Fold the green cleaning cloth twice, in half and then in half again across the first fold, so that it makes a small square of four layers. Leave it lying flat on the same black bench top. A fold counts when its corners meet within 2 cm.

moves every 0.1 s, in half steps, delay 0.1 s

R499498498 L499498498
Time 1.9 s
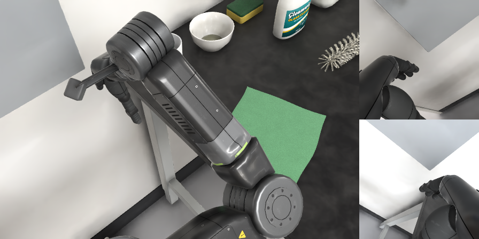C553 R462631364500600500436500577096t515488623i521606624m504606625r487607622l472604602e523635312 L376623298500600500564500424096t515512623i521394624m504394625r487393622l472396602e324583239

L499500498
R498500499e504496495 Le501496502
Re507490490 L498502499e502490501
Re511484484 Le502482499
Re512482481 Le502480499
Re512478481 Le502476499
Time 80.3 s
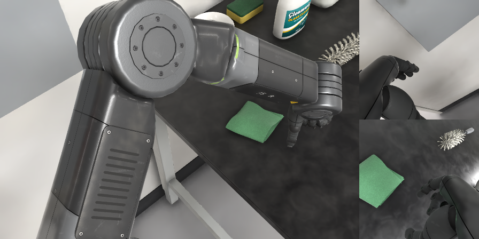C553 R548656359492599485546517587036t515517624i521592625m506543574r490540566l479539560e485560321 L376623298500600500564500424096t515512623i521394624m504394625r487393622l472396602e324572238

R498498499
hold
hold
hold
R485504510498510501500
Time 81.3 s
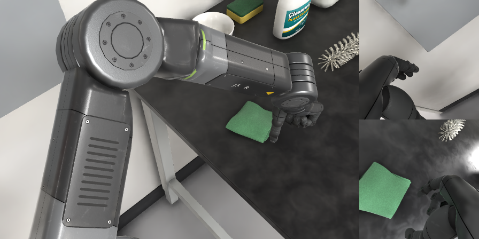C553 R542661365485597483563522574036t515517624i521592625m506543574r490540566l479539560e476566328 L376623298500600500564500424096t515512623i521394624m504394625r487393622l472396602e324572238

R486530511498514501500
R491526508
R498516508
R502506509
R503498509
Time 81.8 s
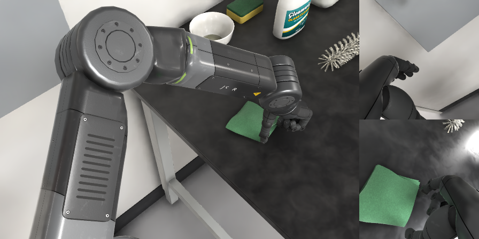C553 R540668368483597483569524568036t515517624i521592625m506543574r490540566l479539560e472574332 L376623298500600500564500424096t515512623i521394624m504394625r487393622l472396602e324572238

R506496508e510510503
R508496509e512508501
R508498509e512508501
R506498508
R506498508
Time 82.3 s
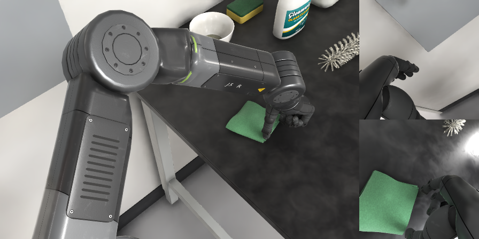C553 R542668371483597483569524568036t515517624i521592625m506543574r490540566l479539560e474575333 L376623298500600500564500424096t515512623i521394624m504394625r487393622l472396602e324572238

R506496508
R504496507
hold
hold
hold
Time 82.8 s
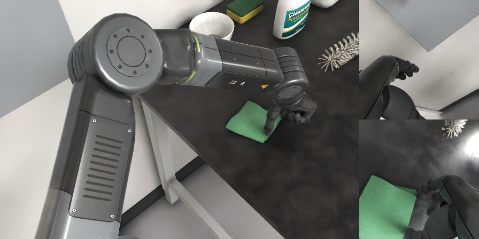C553 R543668372483597483569524568036t515517624i521592625m506543574r490540566l479539560e475577333 L376623298500600500564500424096t515512623i521394624m504394625r487393622l472396602e324572238

hold
hold
R503490497
R502480494
R494472492506500495500
R481472488512500489500
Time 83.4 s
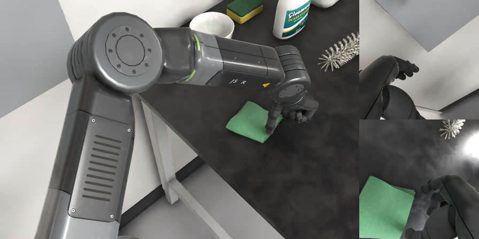C553 R543666372483597483569524568036t515517624i521592625m506543574r490540566l479539560e475576333 L376623298500600500564500424096t515512623i521394624m504394625r487393622l472396602e324572238

R467482484520500483500
R461494482523498480500
R470506483518498480500
R480512484513500485500
R492516491507500490500
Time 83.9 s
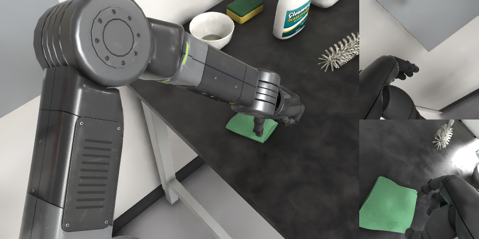C553 R537665369498600499571502570036t515517624i521592625m506543574r490540566l479539560e473561325 L376623298500600500564500424096t515512623i521394624m504394625r487393622l472396602e324572238

R500518500
R504514507
R506512508
R507508506
R504506501
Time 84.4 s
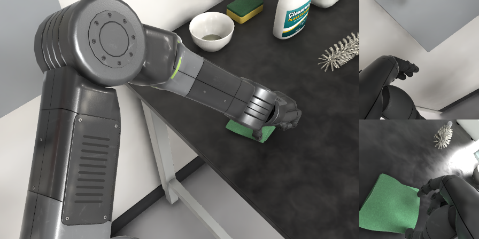C553 R538669371500600500571499570036t515517624i521592625m506543574r490540566l479539560e471566329 L376623298500600500564500424096t515512623i521394624m504394625r487393622l472396602e324572238

R502504501
hold
R498500499
hold
hold
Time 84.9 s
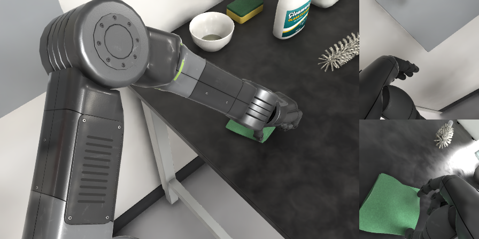C553 R538670371500600500571499570036t515517624i521592625m506543574r490540566l479539560e472567329 L376623298500600500564500424096t515512623i521394624m504394625r487393622l472396602e324572238

hold
R499498498
R499500498502500499500
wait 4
Ri500502501
hold
Ri500503500
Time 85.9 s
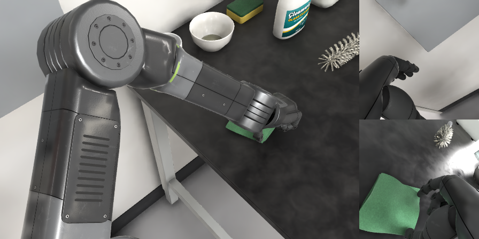C553 R538670371501600501571498570036t515517624i521593626m506543574r490540566l479539560e470569330 L376623298500600500564500424096t515512623i521394624m504394625r487393622l472396602e324572238

Ri500506499
hold
hold
Ri500502500
hold
hold
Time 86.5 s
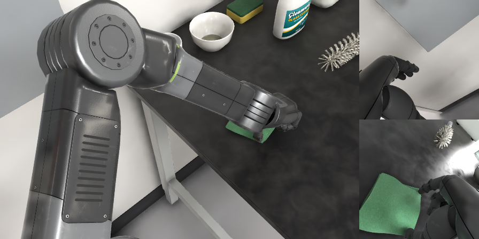C553 R538670371501600501571498570040t515517624i521601625m506543574r490540566l479539560e470569330 L376623298500600500564500424096t515512623i521394624m504394625r487393622l472396602e324572238

hold
R497494495506500493500
R497492495512500489500
R497494497510500488500
hold
hold
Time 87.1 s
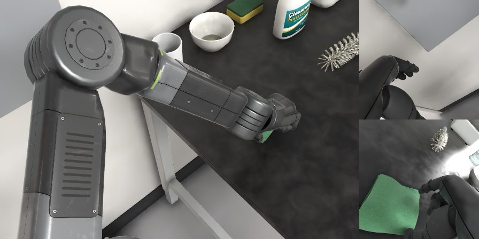C553 R538669371506600506571491570040t515517624i521601625m506543574r490540566l479539560e462574333 L376623298500600500564500424096t515512623i521394624m504394625r487393622l472396602e324572238

R501498496502500501500
hold
hold
R498496499
Ri500497500
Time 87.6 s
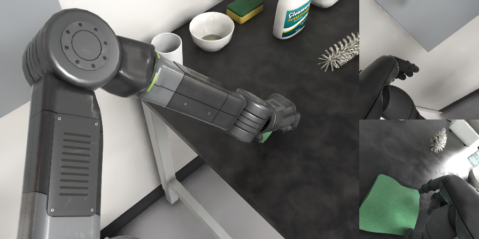C553 R538669371507600507571490570040t515517624i521601625m506543574r490540566l479539560e462575334 L376623298500600500564500424096t515512623i521394624m504394625r487393622l472396602e324572238

Ri500496500
Ri500496500
Ri500494500
Ri500494500
hold
hold
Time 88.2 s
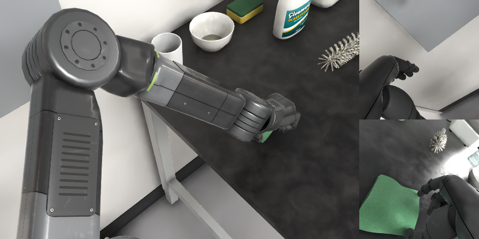C553 R538669371507600507571490570036t515517624i521592625m506543574r490540566l479539560e462574333 L376623298500600500564500424096t515512623i521394624m504394625r487393622l472396602e324572238

hold
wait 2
R501500498494500505500
R500504500491498508500
R500504500491498508500
R500502500494498505500
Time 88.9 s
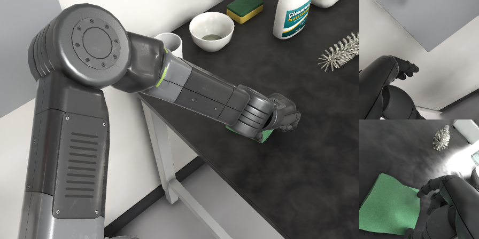C553 R538670371503600503570496571035t515517624i521591625m506543574r490540566l479539560e467571332 L376623298500600500564500424096t515512623i521394624m504394625r487393622l472396602e324572238

hold
hold
hold
Ri500505500
hold
Ri500505500
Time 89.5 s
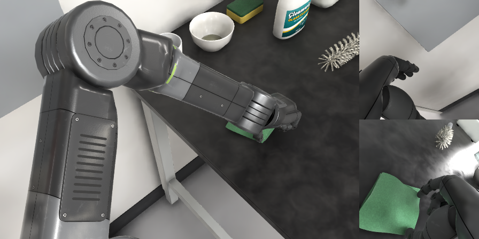C553 R538670371502600502570497571035t515518624i521592626m506543574r490540566l479539560e469570331 L376623298500600500564500424096t515512623i521394624m504394625r487393622l472396602e324572238

Ri500505500
hold
hold
hold
hold
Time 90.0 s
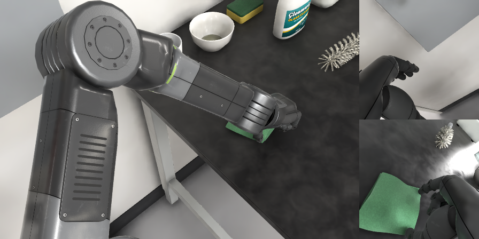C553 R538670371502600502570498571039t515518624i521600626m506543574r490540566l479539560e469570331 L376623298500600500564500424096t515512623i521394624m504394625r487393622l472396602e324572238

hold
Ri500502500
hold
Ri500503499
Ri500503499
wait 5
R499502498496500505500
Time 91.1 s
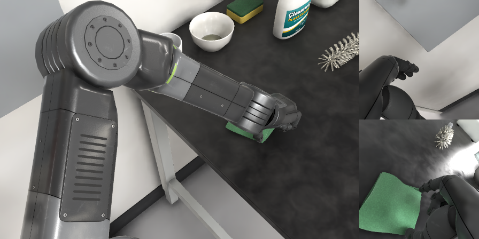C553 R538670371502600502570498571041t515518624i521605624m506543574r490540566l479539560e469570331 L376623298500600500564500424096t515512623i521394624m504394625r487393622l472396602e324572238

R501502498491500508500e564470473
R502502501494500507500
hold
hold
R499500498
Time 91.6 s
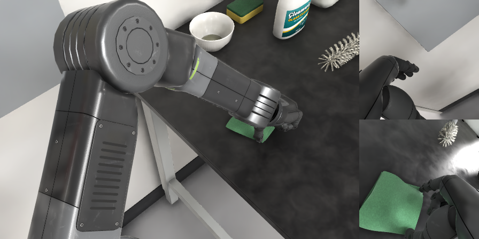C553 R538671371498600498570503571042t515517624i521605624m506543574r490540566l479539560e477566327 L376623298500600500564500424096t515512623i521394624m504394625r487393622l472396602e324572238

hold
Ri501505498
hold
hold
hold
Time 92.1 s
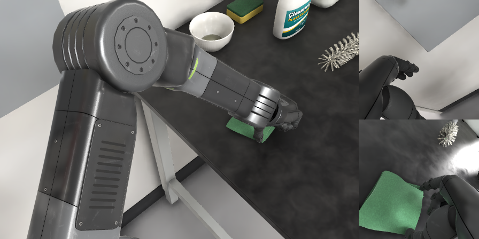C553 R538671371498600498570503571044t515517624i522609623m506543574r490540566l479539560e477566327 L376623298500600500564500424096t515512623i521394624m504394625r487393622l472396602e324572238

Ri500501500
hold
hold
R501498498500500500500
hold
hold
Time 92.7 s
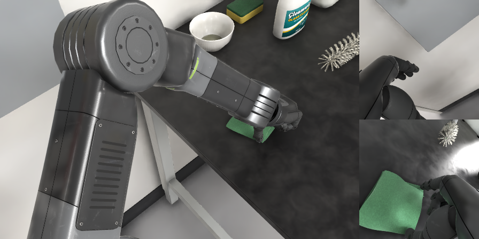C553 R538671371498600498570503571045t515517624i522610622m506543574r490540566l479539560e478565327 L376623298500600500564500424096t515512623i521394624m504394625r487393622l472396602e324572238

hold
Ri499496502
Ri499493502
hold
Ri500497501
Ri500498501
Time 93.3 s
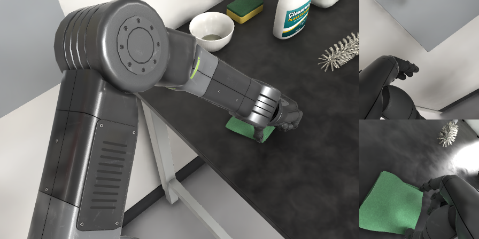C553 R538671371498600498570503571042t515517624i521605624m506543574r490540566l479539560e477565327 L376623298500600500564500424096t515512623i521394624m504394625r487393622l472396602e324572238

hold
hold
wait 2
R499496498i500499500
R497488497
R497476497
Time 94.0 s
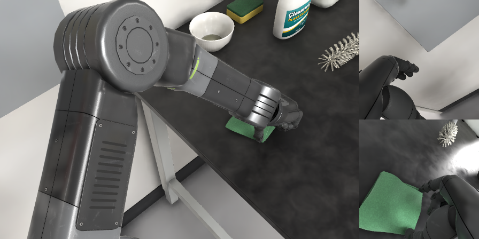C553 R538670371498600498570503571042t515517624i521604625m506543574r490540566l479539560e477565327 L376623298500600500564500424096t515512623i521394624m504394625r487393622l472396602e324572238

R498462493500498500500
R499440475498488501500e513452462
R502424452494478505500e507444456
R501430432494472507500e502448457
R502452423493474504500e488470476
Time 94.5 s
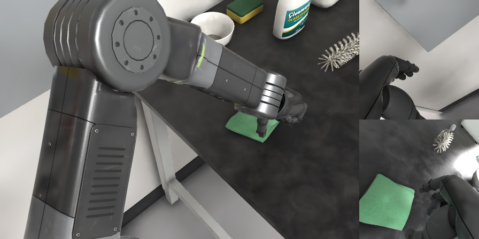C553 R538660367497600496565505576041t515517624i521603625m506543574r490540566l479539560e479556320 L376623298500600500564500424096t515512623i521394624m504394625r487393622l472396602e324572238

R501474432494478505500e485490494
R501484448495480503500e486502506
R498492470e491506508
R498494487498494501500
hold
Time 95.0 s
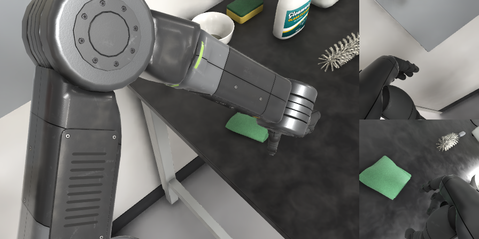C553 R538653353495600492550510586041t515517624i521603625m506543574r490540566l479539560e476552317 L376623298500600500564500424096t515512623i521394624m504394625r487393622l472396602e324572238

hold
hold
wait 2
R499498502
hold
hold
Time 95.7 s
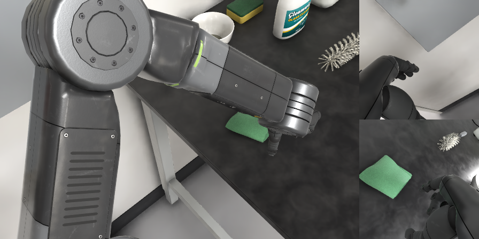C553 R538653353494599491549511586041t515517624i521603625m506543574r490540566l479539560e475552317 L376623298500600500564500424096t515512623i521394624m504394625r487393622l472396602e324572238

hold
Rt498487500i500495501
hold
R499498498i500495501
Ri500497500
Rt500499500
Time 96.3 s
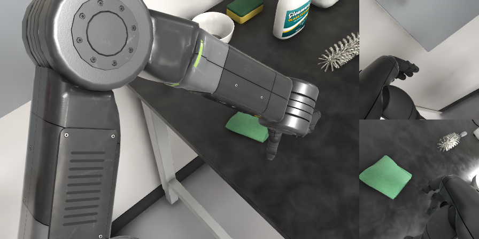C553 R538653353494599491549511586051t513505624i521597626m506543574r490540566l479539560e475552317 L376623298500600500564500424096t515512623i521394624m504394625r487393622l472396602e324572238

hold
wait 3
R500502521502504499500
R502508542503510497500
R505518562506514495500
R505526568506518495500
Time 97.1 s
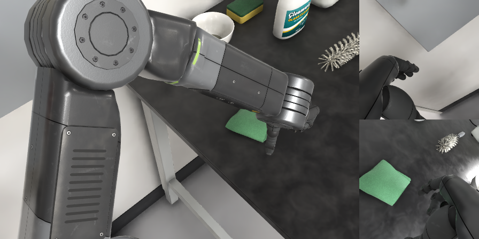C553 R539655360496600493554508584051t513504624i521596625m506543574r490540566l479539560e474555320 L376623298500600500564500424096t515512623i521394624m504394625r487393622l472396602e324572238

R505536566508524494500
R504542557511526493500e504540528
R501548540508520494500e515534521
R499548525506512495500
R501540511
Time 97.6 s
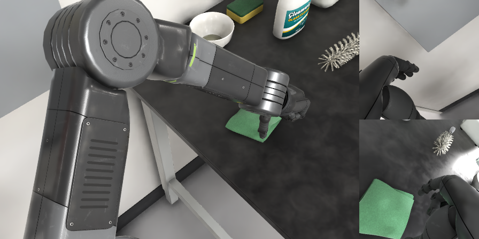C553 R540664372499600498567502574051t513504624i521596625m506543574r490540566l479539560e475563326 L376623298500600500564500424096t515512623i521394624m504394625r487393622l472396602e324572238

R501530502
R500518500
R499510498
hold
R497500497
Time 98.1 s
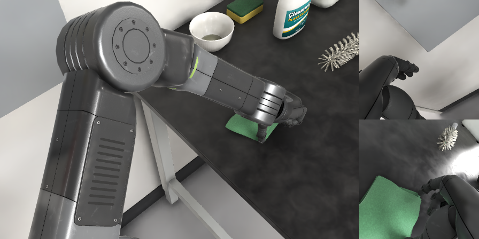C553 R541671373500600499568501573051t513504624i521596625m506543574r490540566l479539560e476569329 L376623298500600500564500424096t515512623i521394624m504394625r487393622l472396602e324572238

hold
hold
hold
Ri500502500
hold
Ri500502500
Ri500503500
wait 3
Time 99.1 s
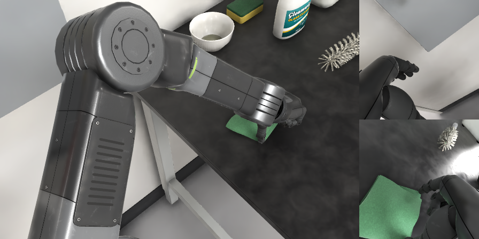C553 R540671373500600499568501573053t513505624i521601625m506543574r490540566l479539560e476569329 L376623298500600500564500424096t515512623i521394624m504394625r487393622l472396602e324572238

hold
hold
Ri500497500
hold
Ri500497500
Ri500496500
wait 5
R501494498
R501488498
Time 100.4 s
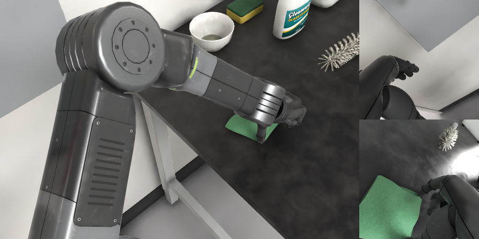C553 R540671373500600499568501573050t513505624i521595625m506543574r490540566l479539560e476569329 L376623298500600500564500424096t515512623i521394624m504394625r487393622l472396602e324572238

R501478498
R499470498500498500500
R500468492497486503500e520476481
R505472483489474507500e530482482
R508482473486468511500e533492487
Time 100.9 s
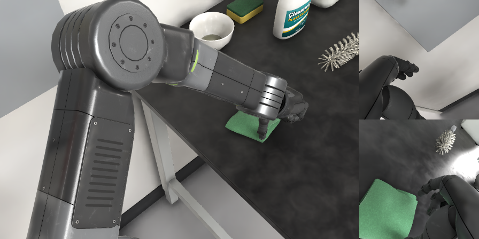C553 R541666373499600499566502575050t513504624i521595625m506543574r490540566l479539560e477565327 L376623298500600500564500424096t515512623i521394624m504394625r487393622l472396602e324572238

R508492467485468510500e527500493
R504506466487472509500e528506498
R502514471490478505500
R499520481495488503500
R499522489
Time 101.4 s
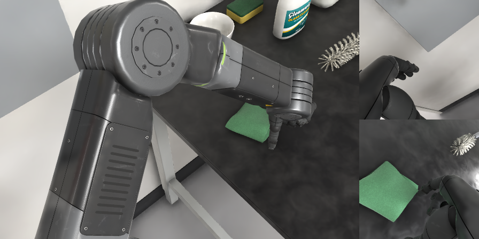C553 R542665366493599487545515588050t513504624i521595625m506543574r490540566l479539560e483564324 L376623298500600500564500424096t515512623i521394624m504394625r487393622l472396602e324572238

R498514499
R502504507
R503498511
R505498510
R505498510
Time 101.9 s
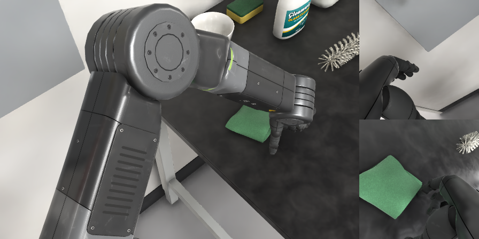C553 R543669366493599486543516589050t513504624i521595625m506543574r490540566l479539560e485566325 L376623298500600500564500424096t515512623i521394624m504394625r487393622l472396602e324572238

R505496510
R503496509
R503498509
R503498505
hold
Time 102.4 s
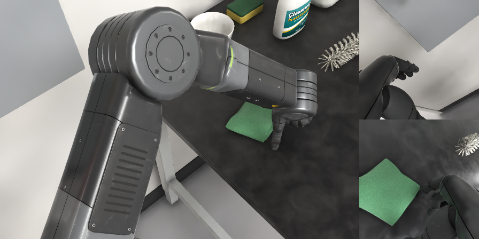C553 R544669369493599486543516589050t513504624i521595625m506543574r490540566l479539560e485568326 L376623298500600500564500424096t515512623i521394624m504394625r487393622l472396602e324572238

hold
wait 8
R499498502
R501498504
hold
hold
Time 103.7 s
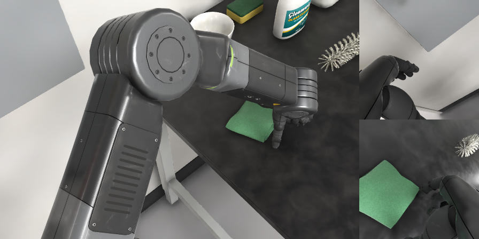C553 R545669370493599486543516589050t513504624i521595625m506543574r490540566l479539560e486569327 L376623298500600500564500424096t515512623i521394624m504394625r487393622l472396602e324572238

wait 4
R502496499
R506496495
R511494493
R512490489
R514474481
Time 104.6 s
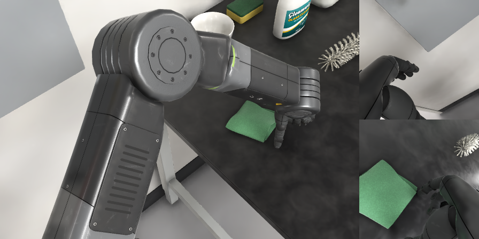C553 R546668369493599486543516589050t513504624i521595625m506543574r490540566l479539560e486569327 L376623298500600500564500424096t515512623i521394624m504394625r487393622l472396602e324572238

R515458469
R510440453e496462478
R503434440
R494442442
R491456452
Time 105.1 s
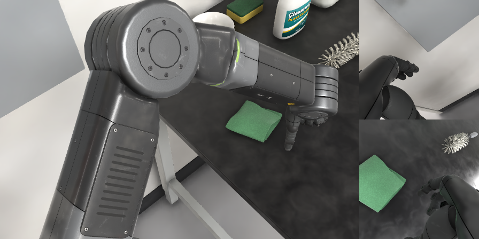C553 R549657360493599486543515589050t513504624i521595625m506543574r490540566l479539560e484560321 L376623298500600500564500424096t515512623i521394624m504394625r487393622l472396602e323572238

R491478472
hold
hold
hold
hold
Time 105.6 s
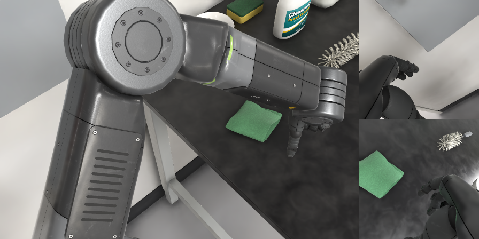C553 R548653355493599486543516589050t513504624i521595625m506543574r490540566l479539560e482558320 L376623298500600500564500424096t515512623i521394624m504394625r487393622l472396602e324572238

R493476494t502492500i494502500
R488454490t502487500i494507500
R473434478t502485498i496510498
R460430467t501491498e452458473
R450436458t500496499
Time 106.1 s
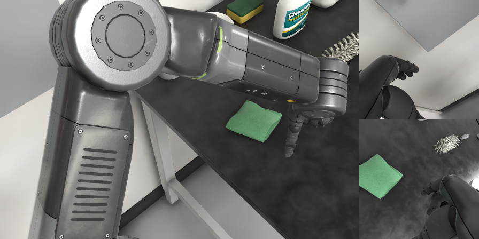C553 R544645353493599486543515589068t515490623i515603624m506543574r490540566l479539560e475552317 L376623298500600500564500424096t515512623i521394624m504394625r487393622l472396602e324572238

R448446457
R453458461
R462468468
R477482481
hold
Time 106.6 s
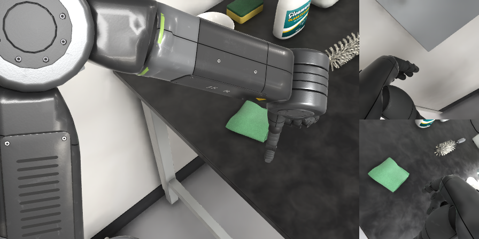C553 R534634344494599486543515589072t515488623i515605623m506543574r490540566l479539560e463545311 L376623298500600500564500424096t515512623i521394624m504394625r487393622l472396602e324572239

R497498497
hold
hold
hold
hold
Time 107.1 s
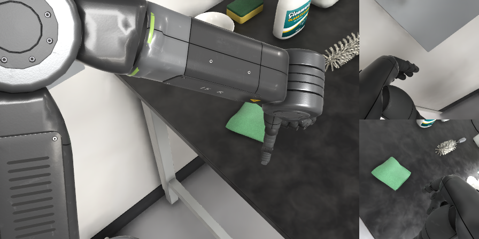C553 R533634343493599486543516589072t515488623i515606623m506543574r490540566l479539560e463545311 L376623298500600500564500424096t515512623i521394624m504394625r487393622l472396602e324572238

hold
R498496499
hold
hold
hold
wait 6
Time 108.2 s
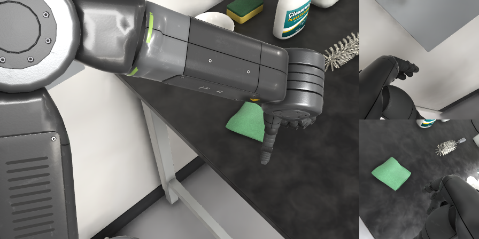C553 R533634344493599486543516589072t515488623i515606623m506543574r490540566l479539560e463545311 L376623298500600500564500424096t515512623i521394624m504394625r487393622l472396602e324572238

hold
hold
hold
hold
hold
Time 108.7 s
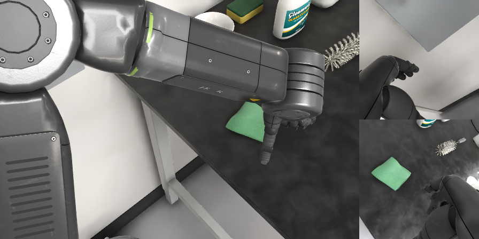C553 R533634344493599486543516589072t515488623i515606623m506543574r490540566l479539560e463545311 L376623298500600500564500424096t515512623i521394624m504394625r487393622l472396602e324572238

hold
hold
hold
hold
hold
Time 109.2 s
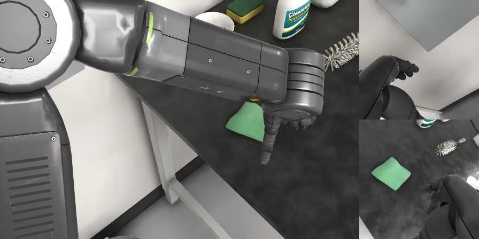C553 R533634344493599486543516589072t515488623i515606623m506543574r490540566l479539560e463545311 L376623298500600500564500424096t515512623i521394624m504394625r487393622l472396602e324572238

done
